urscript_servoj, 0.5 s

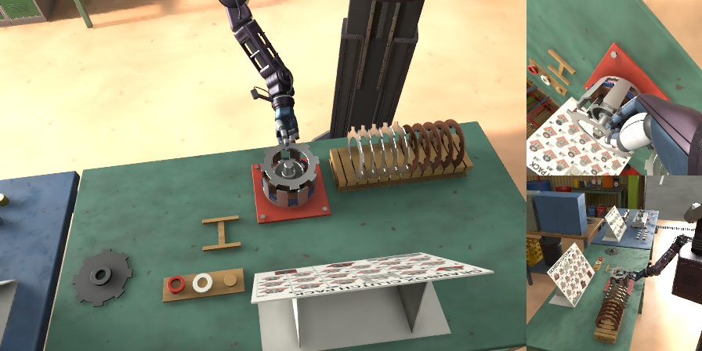R joints 59 63 -113 104 -49 -36 -52, 509 -237 128, 93 32 21, 20 6 -98, 0, tips 11 33 104, 19 44 105, 4 44 105, -9 36 47, -18 35 43. Torso joints 802. Base. Camera 1153 -117 912, -56 -17 -81, -20 98 -6
servoj([1.0291, 1.0936, -1.9687, 1.8099, -0.8635, -0.6358, -0.9100])
rq_move(255)
set_thumb([0.011, 0.033, 0.104])
set_index([0.019, 0.044, 0.105])
set_middle([0.004, 0.044, 0.105])
set_ring([-0.009, 0.036, 0.047])
set_little([-0.018, 0.035, 0.043])
set_torso([0.802])
set_base([0.000, 0.000, 0.0000])

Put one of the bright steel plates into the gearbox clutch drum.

servoj([1.0104, 1.0757, -1.9662, 1.7918, -0.8490, -0.6539, -0.9024])
set_thumb([0.011, 0.053, 0.095])
set_index([0.018, 0.036, 0.101])
set_middle([0.004, 0.036, 0.100])
set_base([0.000, 0.000, 0.0001])
